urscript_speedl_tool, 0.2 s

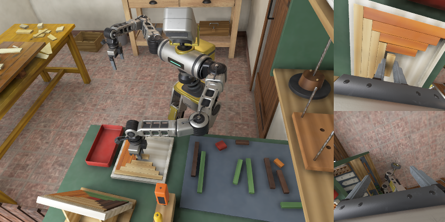R -393 874 1299, 0 100 0, 27 0 96, 110. L -215 990 652, 1 100 0, 19 0 98, 21. Base. Camera 1049, -6 72 69, 100 8 0

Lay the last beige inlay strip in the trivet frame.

speedl(in_tool([0.000, 0.000, 0.000, 0.00, 0.00, 0.00]), a=5) # right
rq_move(0) # right
speedl(in_tool([-0.001, 0.001, 0.006, -0.02, 0.01, 0.01]), a=5) # left
rq_move(228) # left
set_base([0.000, 0.000, 0.00])
